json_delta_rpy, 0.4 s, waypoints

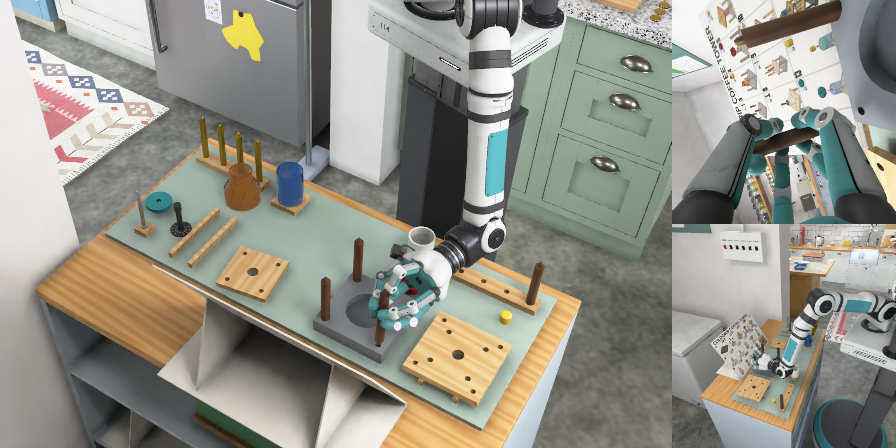R 620 391 143, 98 -8 -16, 2 94 -34, 17, tips 0 -15 147, 24 -6 146, 10 20 147, -10 8 148, -25 -8 109. Base. Camera 1360 1018 1333, -50 -50 -71, -72 69 2

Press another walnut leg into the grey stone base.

{"arm": {"position": {"x": 3.1, "y": 0.3, "z": -3.8}, "rotation": {"roll": -2.3, "pitch": 3.8, "yaw": -0.1}, "index": {"index_x": -2.1, "index_y": 2.1, "index_z": -1.1}, "middle": {"middle_x": 0.9, "middle_y": -2.7, "middle_z": -0.2}, "ring": {"ring_x": -0.1, "ring_y": 0.5, "ring_z": 0.5}, "little": {"little_x": -0.9, "little_y": 0.4, "little_z": 0.4}}, "base": {"forward": 0.1, "left": 0.0, "turn_left": 0.0}}
